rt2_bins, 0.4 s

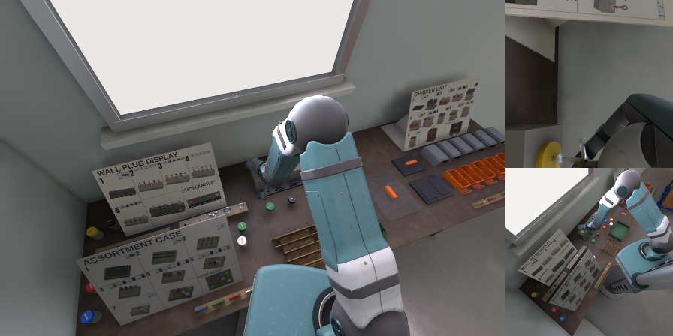R 556 272 132, 55 -20 -82, 40 92 5, 0, tips 15 40 124, 17 50 125, 7 44 68. Base. Camera 11 189 910, 56 12 -82, 21 -98 0

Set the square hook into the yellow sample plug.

0 128 128 128 128 128 128 224 128 117 128 127 143 128 128 128 131 128 128 128
